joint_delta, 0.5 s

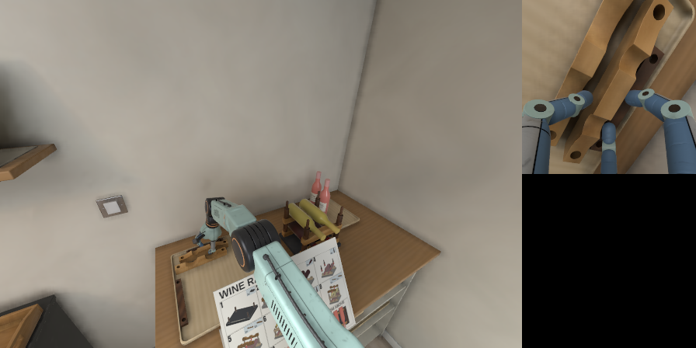R joints -4 69 39 12 57 -4, 743 96 44, 19 19 -96, 98 2 19, 44, tips 0 -30 147, 26 15 147, -26 15 146. Torso joints 320. Base. Camera 50 168 743, 80 -41 -44, -45 -89 0

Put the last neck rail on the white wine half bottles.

R500503501501495499489t500512502i492495499m508496500 B500500500
